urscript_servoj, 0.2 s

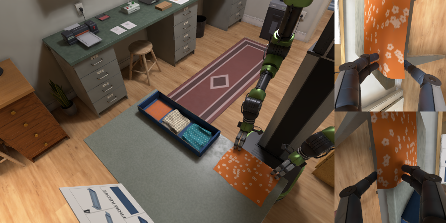R joints -13 -23 95 9 -57 -1, 411 -123 -8, 79 24 -57, 59 0 81, 49, tips 0 -34 146, 12 33 146, -12 32 146. L joints -23 -21 94 6 -57 10, 412 81 -8, 78 -25 -57, -59 0 -81, 49, tips 0 34 145, 12 -33 147, -12 -32 147. Torso joints 754. Base. Camera 1009 38 950, -41 -49 -77, -71 70 -7
servoj([-0.2261, -0.4040, 1.6646, 0.1501, -1.0006, -0.0153]) # right
rq_move(155) # right
set_thumb([0.000, -0.034, 0.146]) # right
set_index([0.012, 0.033, 0.146]) # right
set_middle([-0.012, 0.032, 0.146]) # right
servoj([-0.4022, -0.3702, 1.6417, 0.1034, -0.9889, 0.1693]) # left
rq_move(156) # left
set_thumb([0.000, 0.034, 0.145]) # left
set_index([0.012, -0.033, 0.147]) # left
set_middle([-0.012, -0.032, 0.147]) # left
set_torso([0.754])
set_base([0.000, 0.000, 0.0000])

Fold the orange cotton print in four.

servoj([-0.2239, -0.4031, 1.6754, 0.1505, -1.0123, -0.0160]) # right
rq_move(154) # right
servoj([-0.4019, -0.3696, 1.6497, 0.1017, -0.9974, 0.1749]) # left
rq_move(155) # left
